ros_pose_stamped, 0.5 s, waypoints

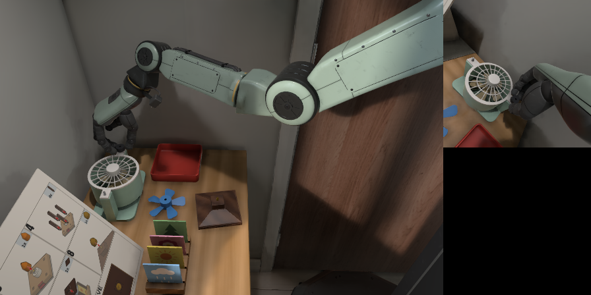R 764 -245 863, 0 -1 -100, 97 24 0, 20, tips 20 36 149, 31 76 150, 8 74 150, -14 51 68. Base. Camera 468 411 1426, 3 -76 -65, -100 -4 0
pose: {position: {x: 0.7645, y: -0.2452, z: 0.8630}, orientation: {x: 0.615, y: 0.789, z: -0.003, w: 0.004}}
gripper: {position: 0.0202}
thumb: {thumb_x: 0.0200, thumb_y: 0.0359, thumb_z: 0.1487}
index: {index_x: 0.0311, index_y: 0.0763, index_z: 0.1500}
middle: {middle_x: 0.0083, middle_y: 0.0742, middle_z: 0.1499}
ring: {ring_x: -0.0140, ring_y: 0.0514, ring_z: 0.0678}
base: {forward: 0.0000, left: 0.0000, turn_left: 0.000}

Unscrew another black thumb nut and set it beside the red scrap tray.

pose: {position: {x: 0.7646, y: -0.2453, z: 0.8633}, orientation: {x: 0.627, y: 0.779, z: -0.003, w: 0.004}}
gripper: {position: 0.0266}
thumb: {thumb_x: 0.0201, thumb_y: 0.0340, thumb_z: 0.1487}
index: {index_x: 0.0311, index_y: 0.0812, index_z: 0.1499}
middle: {middle_x: 0.0083, middle_y: 0.0775, middle_z: 0.1499}
ring: {ring_x: -0.0140, ring_y: 0.0515, ring_z: 0.0683}
base: {forward: 0.0000, left: 0.0000, turn_left: 0.001}
